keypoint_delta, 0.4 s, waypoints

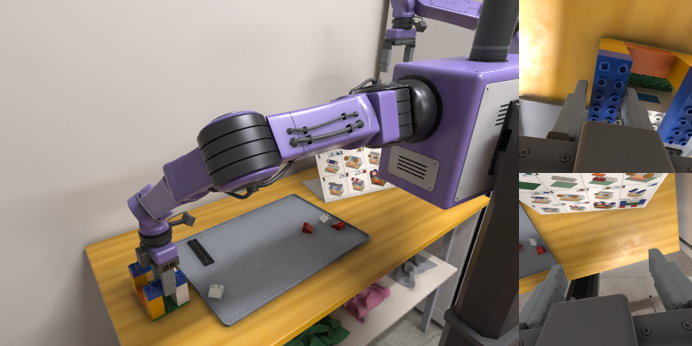R 470 165 1190, 0 100 0, 88 0 47, 94. L -230 559 588, 0 100 0, -63 0 78, 41. Base. Camera 640, -1 43 90, 100 2 0

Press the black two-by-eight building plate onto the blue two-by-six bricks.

R501500500500500500500501500 L501473509501499501500500501 B500500500
